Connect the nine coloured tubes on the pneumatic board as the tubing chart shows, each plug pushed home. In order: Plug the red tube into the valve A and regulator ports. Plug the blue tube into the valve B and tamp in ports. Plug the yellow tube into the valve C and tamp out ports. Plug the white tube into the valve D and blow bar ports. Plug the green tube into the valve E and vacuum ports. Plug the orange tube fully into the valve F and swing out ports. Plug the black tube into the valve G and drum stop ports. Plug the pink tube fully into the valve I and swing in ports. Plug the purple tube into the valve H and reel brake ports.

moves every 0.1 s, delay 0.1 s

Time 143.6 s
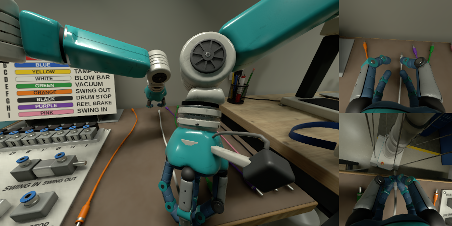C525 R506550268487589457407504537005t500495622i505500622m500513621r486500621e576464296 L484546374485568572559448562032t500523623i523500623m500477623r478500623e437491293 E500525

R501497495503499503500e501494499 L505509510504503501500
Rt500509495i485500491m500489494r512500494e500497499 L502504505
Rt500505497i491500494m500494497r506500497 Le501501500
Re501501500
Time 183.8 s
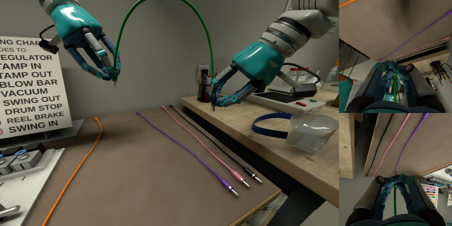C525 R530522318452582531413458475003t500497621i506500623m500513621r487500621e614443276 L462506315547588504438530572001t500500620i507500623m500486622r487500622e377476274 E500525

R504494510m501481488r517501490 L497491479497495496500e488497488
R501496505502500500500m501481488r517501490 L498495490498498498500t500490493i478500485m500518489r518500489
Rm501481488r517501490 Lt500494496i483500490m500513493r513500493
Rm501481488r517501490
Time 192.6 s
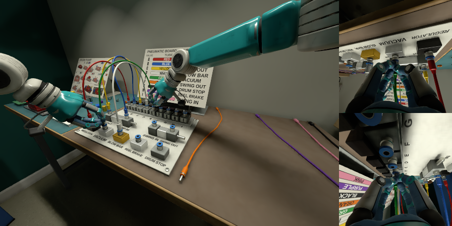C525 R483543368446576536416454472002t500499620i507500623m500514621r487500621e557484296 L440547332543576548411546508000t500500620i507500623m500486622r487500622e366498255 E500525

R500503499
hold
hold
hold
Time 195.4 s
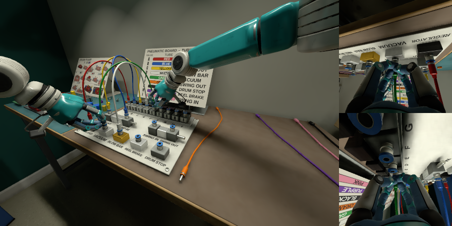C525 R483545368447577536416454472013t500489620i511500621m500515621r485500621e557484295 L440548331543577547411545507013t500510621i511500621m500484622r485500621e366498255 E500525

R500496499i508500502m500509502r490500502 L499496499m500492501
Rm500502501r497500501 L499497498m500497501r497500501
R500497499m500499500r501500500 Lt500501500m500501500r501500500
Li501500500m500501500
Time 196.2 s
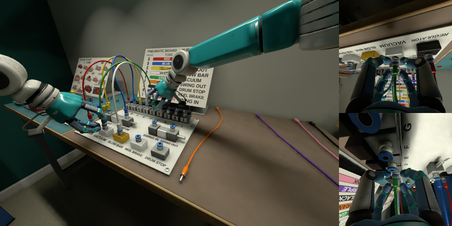C525 R483544368447577536416454472032t500477623i522500623m500523623r477500623e558483296 L439547331543577547411545508032t500522623i522500623m500477623r477500623e365497254 E500525

R512485490500502500500 L492482490499502501500
R519481485499503499500 L491475488499505502500
R527477479498506499500 L490468488499508504500
R531478475497509499500 L492464488499511505500
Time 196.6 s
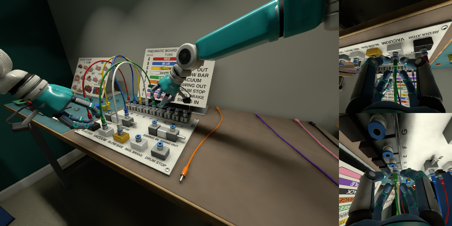C525 R490538363449577537414455476032t500477623i522500623m500523623r477500623e570470297 L436539327544578545411544511032t500522623i523500623m500477623r477500623e361489251 E500525

R529482470496512498500e522448493 L497463489498514506500
R523488466494514497500e510450490 L503467490497516507500
R516492464494516497500 L509471492498517508500
R512497463494517498500 L514475492498517508500
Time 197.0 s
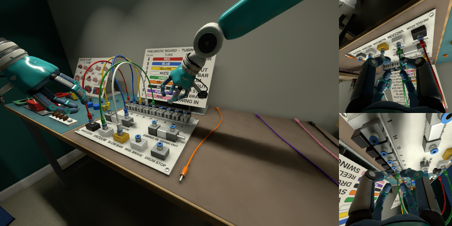C525 R502531351459581541410457495032t500477623i522500623m500523623r477500623e576449294 L435525322544584533411535529032t500522623i523500623m500477623r477500623e362480254 E500525

R510499462493517498500 L517477492498517508500
R509500462493518497500 L518478492497517508500
R508499462494518497500 L518478493497516507500
R508498462494517497500e495486495 L517478493498516507500
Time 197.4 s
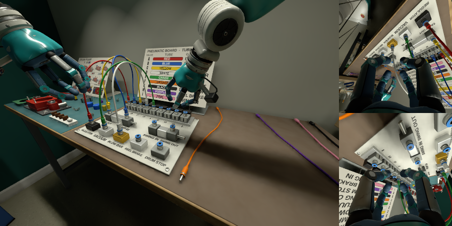C525 R506532334473586543411461522032t500477623i522500623m500523623r477500623e576442291 L443515319540590519418527551032t500522623i523500623m500477623r477500623e367477263 E500525

R509499462494517497500e493487495 L517478492498516508500
R508499462493518497500e492489496 L518477491498517508500
R508499462493518497500e492491497 L518477492498517508500
R509499463494517497500e492492497 L518478493498516508500
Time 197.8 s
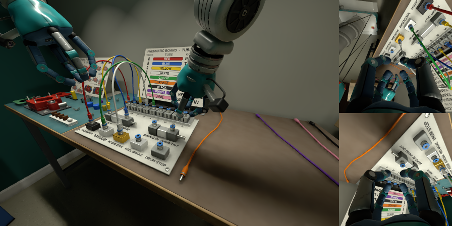C525 R511532318487591540418468548032t500477623i522500623m500523623r477500623e573437289 L450507316533594506430520569032t500522623i523500623m500477623r477500623e376472273 E500525

R508499464495516497500e492493497 L517480493497515507500
R507499467495515498500e492494497 L516482493498514506500
R505499474496512498500 L512485494499511505500
R503498483497508499500 L508489496499508504500
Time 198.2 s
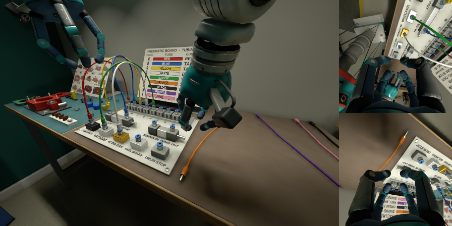C525 R514532304499594534431475568032t500477623i522500623m500523623r477500623e569434288 L457499313524597497445516582032t500522623i523500623m500477623r477500623e385467281 E500525

R502498491 L504494497
L501497499
hold
hold
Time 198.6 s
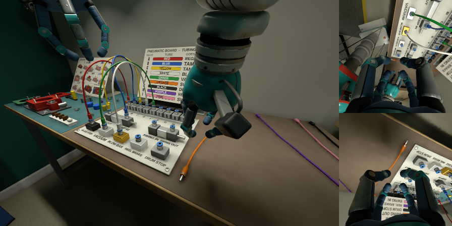C525 R515532300501595532434477571032t500477623i522500623m500523623r477500623e569434288 L458497312521598495449515585032t500522623i523500623m500477623r477500623e387466282 E500525

B500500499
B501500491
B503500475
L501498499 B506499457
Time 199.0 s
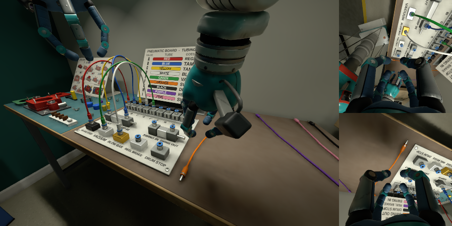C525 R515532300502595532434477571032t500477623i522500623m500523623r477500623e570434287 L458497312521598495449515585032t500522623i523500623m500477623r477500623e388466284 E500525

L502499500500501500500 B507498445
L502499501 B508497438
R501499499 B509495436
B509492443
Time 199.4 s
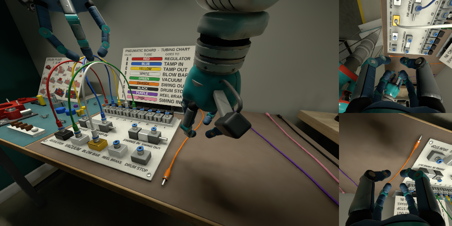C525 R515532301501595532434477571032t500477623i522500623m500523623r477500623e571434287 L459497312521598495450515585032t500522623i523500623m500477623r477500623e389466286 E500525

B508490456
B506488472
B502486488
R498498498 L498498498
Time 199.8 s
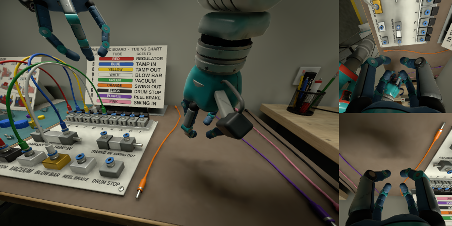C526 R515532300501595532434477571032t500477623i522500623m500523623r477500623e569434287 L459497312521598494450516585032t500522623i523500623m500477623r477500623e387466281 E500525

hold
hold
R500499501
L500499499
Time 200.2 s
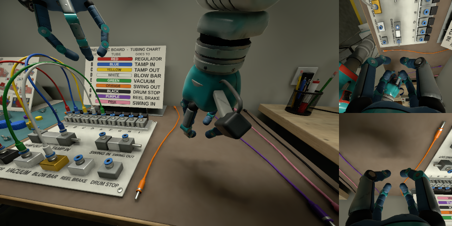C525 R515532300501595532434477571032t500477623i522500623m500523623r477500623e569434288 L458497312521598495450515585032t500522623i523500623m500477623r477500623e387466282 E500525

hold
hold
hold
hold
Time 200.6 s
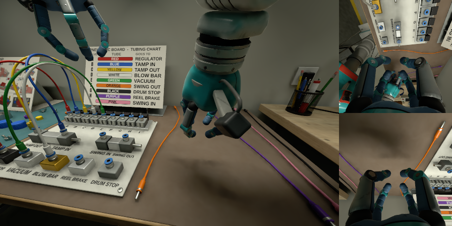C525 R515532300501595532434477571032t500477623i522500623m500523623r477500623e569434288 L458497312521598495450515585032t500522623i523500623m500477623r477500623e387466282 E500525

R497499498497500500500 L502499503501502501500 B500500500
R494499496494501501500 L504499508503505503500
R491501497490501502500 L507501516505509505500
R487501495486501502500 L509502521506511506500
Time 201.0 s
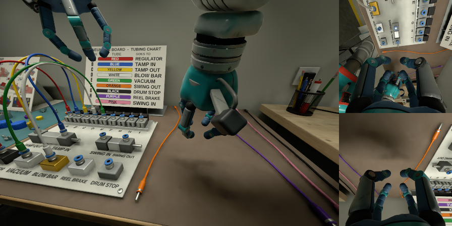C525 R513533299501597526435481573032t500477623i522500623m500523623r477500623e570436288 L459498315518598496454512588032t500522623i523500623m500477623r477500623e390466284 E500525

R485502494483501502500 L511502524507513508500
R484503494482501502500 L512503526507514508500
R485503494482502503500 L512503527508514508500
R484503493482502503500 L512502527508514508500
